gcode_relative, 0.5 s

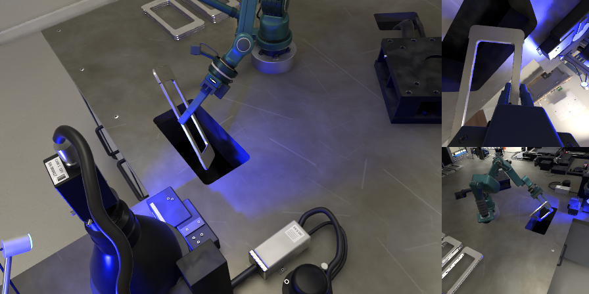R 393 -190 909, 48 -60 -64, 83 6 56, 20. Camera 983 69 1547, -61 -18 -77, -18 98 -9

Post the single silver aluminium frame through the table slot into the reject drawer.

G91 G1 X1.8 Y10.2 Z-72.4 A-0.1 B0.2 C2.2 S0.2
